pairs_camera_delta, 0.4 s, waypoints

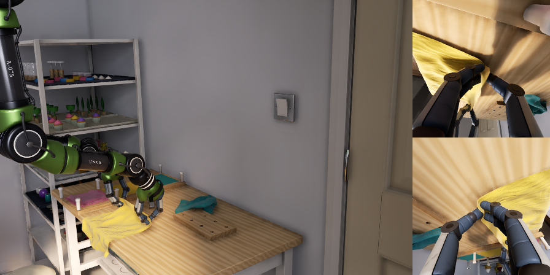R -197 277 1401, -11 87 48, -96 4 -29, 0, tips 0 -3 145, 12 7 148, -12 11 146. L -328 246 1555, 26 96 0, 68 -18 71, 0, tips 0 7 146, 12 -3 148, -12 -4 147. Base. Camera 1383, -3 -98 -21

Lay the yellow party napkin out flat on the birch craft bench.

R: position x=+28 y=-3 z=+20 rotation rx=-0.8 ry=-0.2 rz=+0.9 thumb thumb_x=+0 thumb_y=+6 thumb_z=-2 index index_x=+0 index_y=-8 index_z=-3 middle middle_x=+0 middle_y=-4 middle_z=-2 | L: position x=+28 y=-5 z=+20 rotation rx=-1.0 ry=-0.1 rz=+1.2 thumb thumb_x=+0 thumb_y=-11 thumb_z=-5 index index_x=+0 index_y=+11 index_z=-5 middle middle_x=+0 middle_y=+8 middle_z=-3
